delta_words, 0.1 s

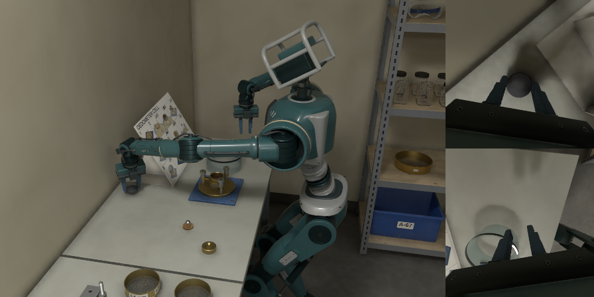R 99 859 1905, 0 100 -1, 100 0 9, 30. L -381 960 1582, -11 97 22, 90 0 44, 47. Base. Camera 989, 0 45 89, 100 1 0

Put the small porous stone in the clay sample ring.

R right 0 L right 1 up 45 cw 1 close 10 B500500500
